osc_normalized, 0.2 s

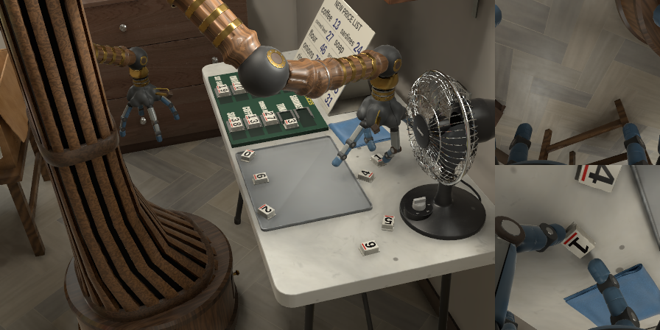R 639 -440 780, 0 0 -100, 1 100 0, 44, tips 0 -32 179, 144 0 160, 1 32 178, -146 0 157. L 198 419 567, 0 0 -100, 0 -100 0, 195, tips 0 110 179, 110 0 179, 0 -110 179, -110 0 179. Base. Camera -242 -1572 1774, 31 75 -58, 90 -44 -8

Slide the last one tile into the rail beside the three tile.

[0.000, -0.002, -0.009, 0.000, 0.000, 0.000, 0.55, 0.000, 0.000, 0.000, 0.000, 0.000, 0.000, 0.000, 0.000, 0.000, 0.000, 0.000, 0.000, 0.000, 0.000, 0.000, 0.000, 0.000, 0.000, -1.00, 0.000, 0.000, 0.000, 0.000, 0.000, 0.000, 0.000, 0.000, 0.000, 0.000, 0.000, 0.000, 0.000, 0.000, 0.000]
